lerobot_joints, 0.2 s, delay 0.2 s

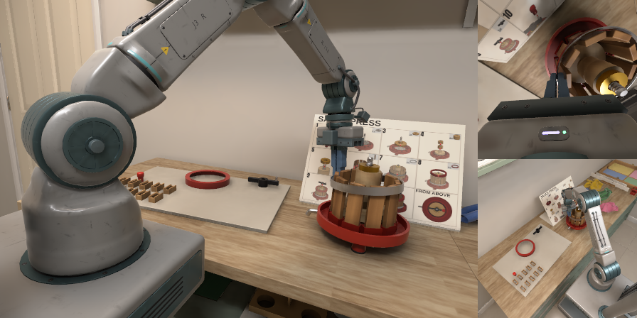R joints 23 41 -7 85 -4 55 9, 562 -296 137, -8 -11 -99, -56 -82 14, 3. Torso joints 581. Base. Camera -193 -337 344, 89 38 -24, 40 -91 4
{"j1.pos": 23.1, "j2.pos": 41.4, "j3.pos": -7.0, "j4.pos": 84.5, "j5.pos": -4.0, "j6.pos": 55.0, "j7.pos": 8.6, "grip.pos": 3, "t1.pos": 581.2, "forward.pos": 0.0, "left.pos": 0.0, "turn_left.pos": 0.0}

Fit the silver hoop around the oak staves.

{"j1.pos": 24.2, "j2.pos": 42.1, "j3.pos": -6.0, "j4.pos": 85.2, "j5.pos": -2.9, "j6.pos": 53.6, "j7.pos": 7.5, "grip.pos": 0, "t1.pos": 581.1, "forward.pos": 0.0, "left.pos": 0.0, "turn_left.pos": 0.0}
